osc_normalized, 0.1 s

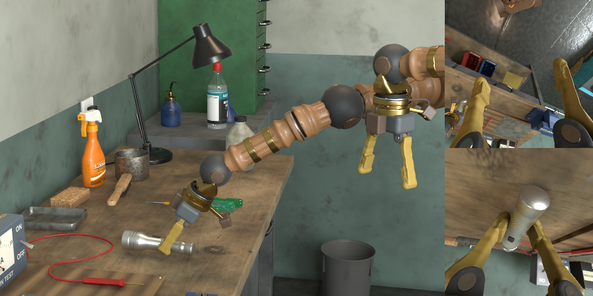R 676 -466 33, 37 -37 -85, 71 70 0, 28. L 427 -61 257, 0 0 -100, 0 100 0, 100. Camera 1391 859 661, -52 -81 -26, -84 54 0

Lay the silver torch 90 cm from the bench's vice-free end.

[0.000, 0.000, -0.008, 0.000, 0.000, 0.000, 0.69, 0.000, 0.000, 0.000, 0.000, 0.000, 0.000, -1.00]
